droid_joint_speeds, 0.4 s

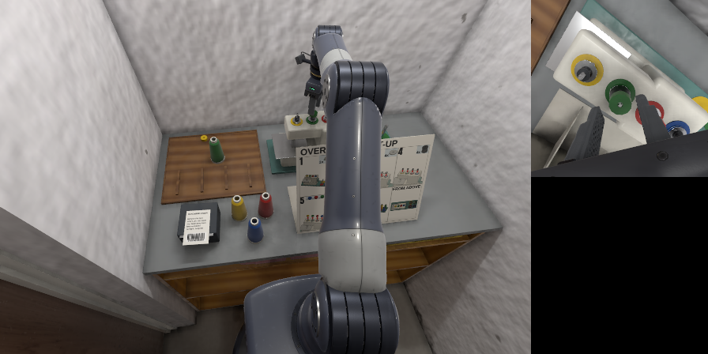R joints 10 64 33 0 82 117, 695 -109 244, 0 0 -100, 80 -60 0, 40. Torso joints 591. Base. Head -7 54. Camera 15 144 818, 58 -7 -81, -13 -99 0

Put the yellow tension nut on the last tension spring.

[0.00, 0.00, 0.00, 0.00, 0.00, 0.00, 0.64, 0.000, 0.000, 0.027, 0.000, 0.00, 0.00]
